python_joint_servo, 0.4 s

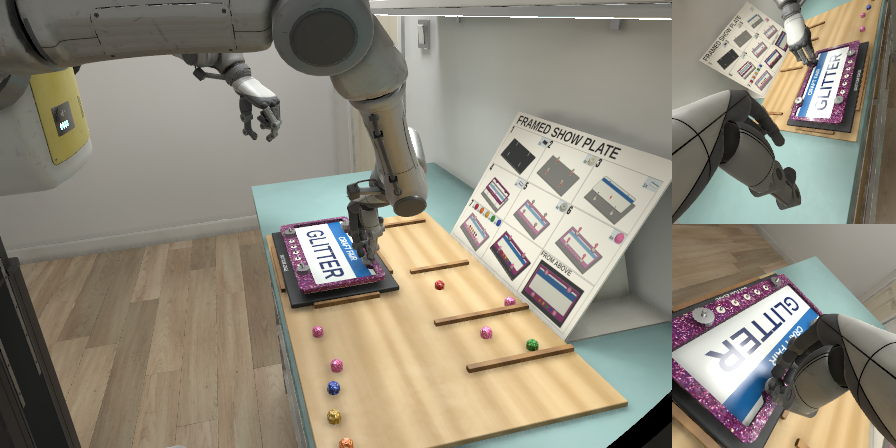R joints 90 29 -130 79 0 27 72, 581 9 60, 2 -4 -100, -22 97 -4, 8, tips 17 38 133, 25 62 135, 7 62 132, -11 44 68. L joints -18 96 1 137 83 -37 -2, 428 387 212, 0 0 -100, -71 71 0, 18, tips 16 -27 122, 17 -75 124, 7 -47 80, -11 -43 72. Torso joints 790. Base. Camera 365 -861 500, 17 91 -39, 98 -21 -7
right.servo_j([1.567, 0.501, -2.270, 1.380, -0.001, 0.467, 1.249])
right.gripper.move(0.008)
right.move_thumb(0.017, 0.038, 0.133)
right.move_index(0.025, 0.062, 0.135)
right.move_middle(0.007, 0.062, 0.132)
right.move_ring(-0.011, 0.044, 0.068)
left.servo_j([-0.321, 1.677, 0.016, 2.393, 1.453, -0.646, -0.031])
left.gripper.move(0.018)
left.move_thumb(0.016, -0.027, 0.122)
left.move_index(0.017, -0.075, 0.124)
left.move_middle(0.007, -0.047, 0.080)
left.move_ring(-0.011, -0.043, 0.072)
torso.move(0.790)
base.move(0.000, 0.000, 0.000)

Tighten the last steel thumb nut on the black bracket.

right.servo_j([1.520, 0.563, -2.232, 1.580, 0.109, 0.017, 1.480])
right.gripper.move(0.000)
right.move_thumb(0.020, 0.068, 0.120)
right.move_index(0.023, 0.049, 0.129)
right.move_middle(0.006, 0.052, 0.129)
right.move_ring(-0.011, 0.044, 0.064)
left.servo_j([-0.303, 1.679, 0.005, 2.388, 1.465, -0.650, -0.035])
left.move_thumb(0.015, -0.027, 0.122)
left.move_index(0.017, -0.074, 0.124)
left.move_middle(0.006, -0.047, 0.081)
torso.move(0.788)
